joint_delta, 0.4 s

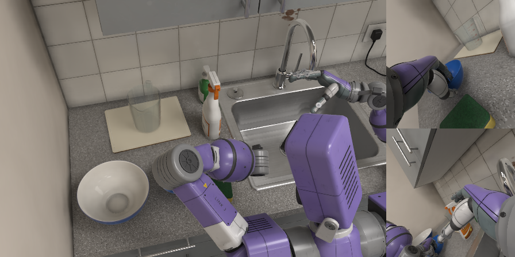R joints 94 47 -20 111 -73 49 -132, 492 -74 295, -17 96 -24, 89 25 38, 96, tips 15 -12 123, 21 106 124, 4 106 125, -13 107 122. L joints -6 145 47 138 -102 104 -36, 441 248 61, 17 32 -93, -51 -78 -36, 22, tips 15 -28 124, 21 -65 125, 4 -65 125, -12 -63 122. Torso joints 305. Camera -269 437 1131, 64 -14 -76, -23 -97 0

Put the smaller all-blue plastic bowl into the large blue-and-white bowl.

L500500500500500500500489t499494500i500506500m500506500r500508500
